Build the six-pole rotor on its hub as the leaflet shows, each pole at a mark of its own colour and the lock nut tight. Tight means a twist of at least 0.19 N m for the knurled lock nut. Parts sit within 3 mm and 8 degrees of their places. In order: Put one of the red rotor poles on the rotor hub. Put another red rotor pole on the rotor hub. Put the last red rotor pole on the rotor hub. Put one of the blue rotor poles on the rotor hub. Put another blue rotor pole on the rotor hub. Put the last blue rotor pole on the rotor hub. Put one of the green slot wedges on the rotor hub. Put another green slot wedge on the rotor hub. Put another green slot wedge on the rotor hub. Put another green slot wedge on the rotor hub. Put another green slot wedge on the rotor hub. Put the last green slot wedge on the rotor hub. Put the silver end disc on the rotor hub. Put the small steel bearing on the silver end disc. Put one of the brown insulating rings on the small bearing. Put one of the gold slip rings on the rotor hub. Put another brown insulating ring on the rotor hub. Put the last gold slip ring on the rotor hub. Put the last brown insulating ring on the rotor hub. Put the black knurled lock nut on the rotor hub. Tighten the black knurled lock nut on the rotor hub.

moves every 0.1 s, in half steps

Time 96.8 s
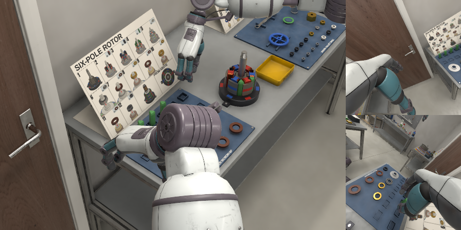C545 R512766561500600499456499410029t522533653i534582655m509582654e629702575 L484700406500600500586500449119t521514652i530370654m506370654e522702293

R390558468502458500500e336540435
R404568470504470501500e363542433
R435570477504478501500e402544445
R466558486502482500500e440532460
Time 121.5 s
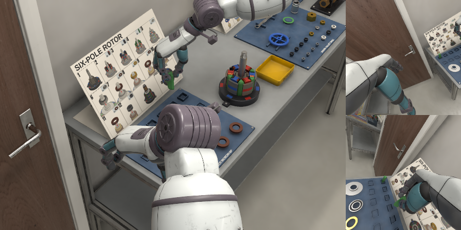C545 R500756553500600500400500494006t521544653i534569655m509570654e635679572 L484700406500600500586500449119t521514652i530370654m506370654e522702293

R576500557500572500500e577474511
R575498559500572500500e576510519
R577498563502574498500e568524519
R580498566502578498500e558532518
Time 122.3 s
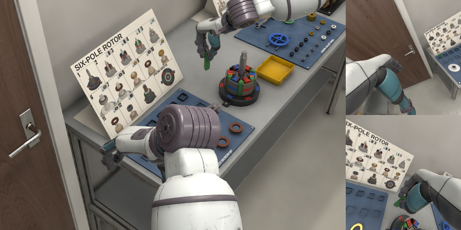C545 R532755578499600499446500584006t521544653i534569655m509570654e660681577 L484700406500600500586500449119t521514652i530370654m506370654e522703293

R581498564503580496500
R575500559503580496500e503516505
R561504547501580496500e481516503
R549512534499576494500
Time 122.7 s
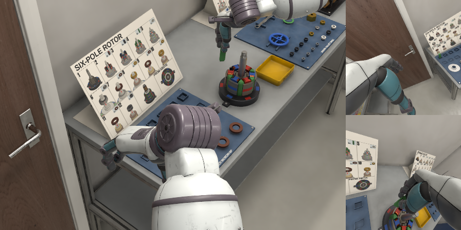C545 R546755589498600499497501600006t521544653i534569655m509570654e662683578 L484700406500600500586500449119t521514652i530370654m506370654e522703293

R546528530501552494500
R550544528501524494500
R545562524
R530562513t502509498i499493498m500497499e511524506
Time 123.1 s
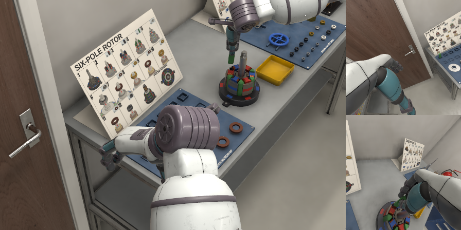C545 R555764594500600500514500599006t521544653i534569655m509570654e663687579 L484700406500600500586500449119t521514652i530370654m506370654e522703293

R512542504e502510502
hold
R498506498i498493497m500497498
Rt501507498i498494497
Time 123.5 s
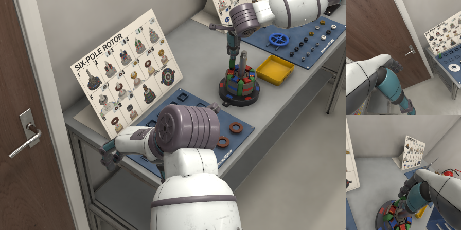C545 R555768594500600500514500599006t521543653i534569655m509570654e664688579 L484700406500600500586500449119t521514652i530370654m506370654e522703293

Rt501506498i498495498m500498499
hold
Rt502509498i499494498
R500500500i499493498m500497499
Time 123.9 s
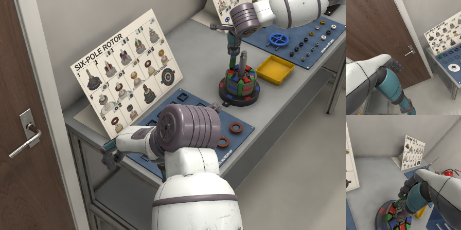C545 R555768594500600500514500599006t521543653i534569655m509571654e664688579 L484700406500600500586500449119t521514652i530370654m506370654e522703293

Rt502510498
Rt502509498
R502500500t502508498
Rt501506498i498494498m500497499
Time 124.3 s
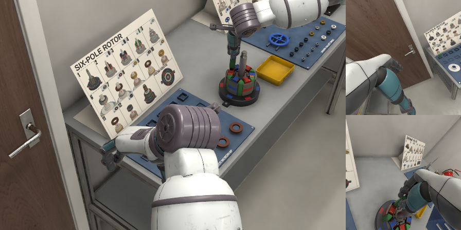C545 R556768594500600500514500599006t521543653i534569655m509571654e664688579 L484700406500600500586500449119t521514652i530370654m506370654e522703293

Rt501505498m500498499
R498502500502502500500t501504499i498495498m500499499
R498506500502504500500
R496510499504506499500t502508498i499495498m500498499
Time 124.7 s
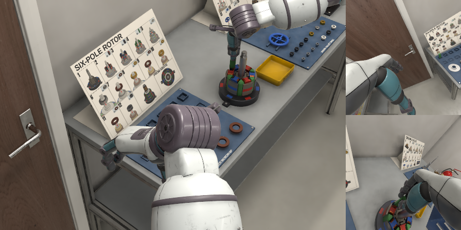C545 R555769594500600501516499599007t521542653i534569655m509570654e663688579 L484700406500600500586500449119t521514652i530370654m506370654e522703293

R498510502t502509498i499494498
R498510500
R500512500m500497499
R502512500
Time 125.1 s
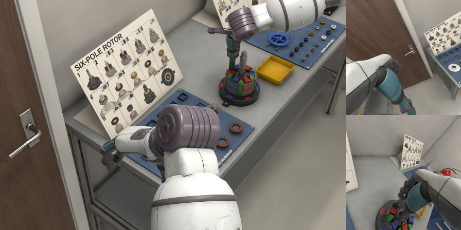C545 R555771595501600502517498599006t521543653i534569655m509571654e661689579 L484700406500600500586500449119t521514652i530370654m506370654e522703293

R502514500t502507498
R502512500m500498499
R500508500t501506498
R500502500
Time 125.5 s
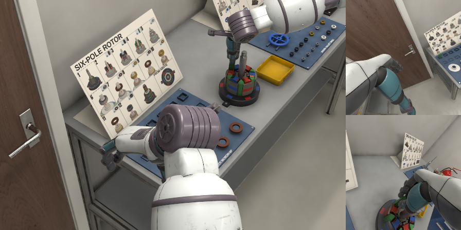C545 R555773595501600502517498599007t521543653i534569655m509571654e661690579 L484700406500600500586500449119t521514652i530370654m506370654e522703293

hold
Rt502508498
Rt502509498
Rm500497499
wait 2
R498500500
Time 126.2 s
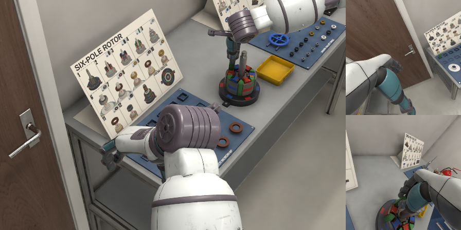C545 R555773595501600502517498599006t521543653i534569655m509570654e661690579 L484700406500600500586500449119t521514652i530370654m506370654e522703293

Rt502507498m500498499
hold
hold
R502518500
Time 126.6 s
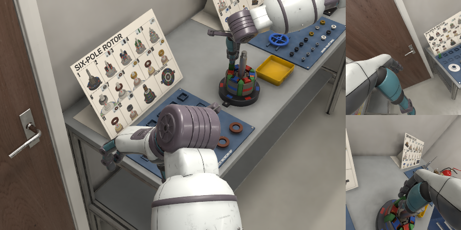C545 R555773595501600502517498599007t521543653i534569655m509570654e661690579 L484700406500600500586500449119t521514652i530370654m506370654e522703293

R502536500t501505499i499496499m500499500e494508501
R502544500t500502500i500499500e492508501
R498534500t500499500i500500499m500501500
R500524498i500501500
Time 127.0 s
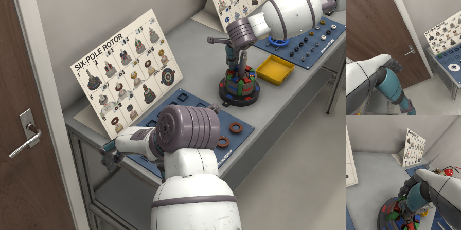C545 R555781595501600502517498598009t521542654i535570655m509571655e659692580 L484701406500600500586500449119t521514652i530370654m506370654e522704294

R498508500t500499500m500501500
Rt500499500i499501500m500502500
Rt500497500i499503500m500504500
Rt500492500i500509499m500508500
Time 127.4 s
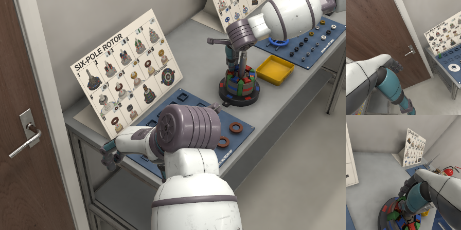C545 R555781594501600502517498599012t521541653i534572655m509573654e659692580 L484700406500600500586500449119t521514652i530370654m506370654e522703294

Rt500488500i500514499m500512500
Rt500489499i500510499m500508500
Rt501491499i499504500m500503500
R500484500t501496500m500499500
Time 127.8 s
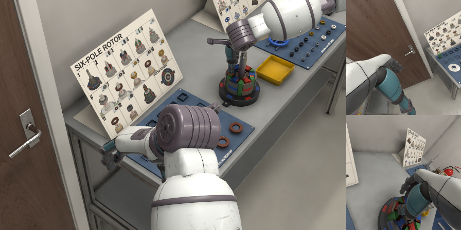C545 R555781594501600502517498599036t521528652i534584654m509583654e659692580 L484700406500600500586500449119t521514652i530370654m506370654e522703294

R502454498t500503501i500499501
R500418498t500506501i500499500e515472496
R500388498e517458493 Le503494496
R489378490500490500500t500503500e516452490
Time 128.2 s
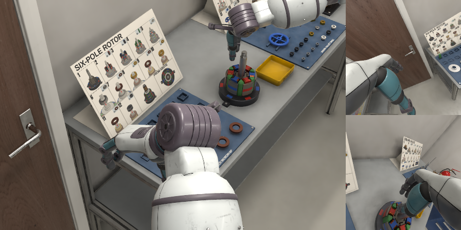C545 R555764594500600502517498599030t522533653i533582654m509582654e662687579 L484700406500600500586500449119t521514652i530370654m506370654e522702293

R474394475498470498500e513464492
R455416466498450498500e513472494
R453456466498438498500e517486497
R446494459498430498500e512506502
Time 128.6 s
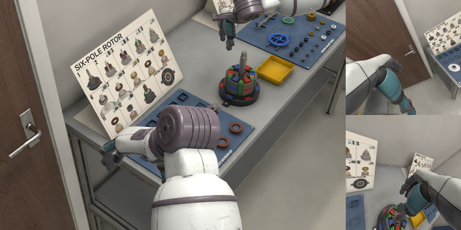C545 R547750587502600502482499598029t522533653i533582654m509582654e665682578 L484701406500600500586500449119t521514652i530370654m506370654e522702293

R429506448498424500500e500506502
R413512435498420502500e480506501
R405518426498420502500e467508501
R401518421498420502500e458506499
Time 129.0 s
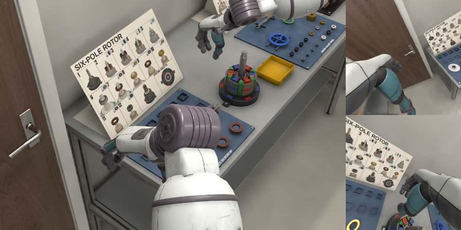C545 R530752574502600502434500575029t522533653i533582654m509582654e661683578 L484700406500600500586500449119t521514652i530370654m506370654e522703293

R400516419498420502500e448504498
R402522419496420501500e440510496
R399520421496422501500e430516495
R399520423495422503500e420518491
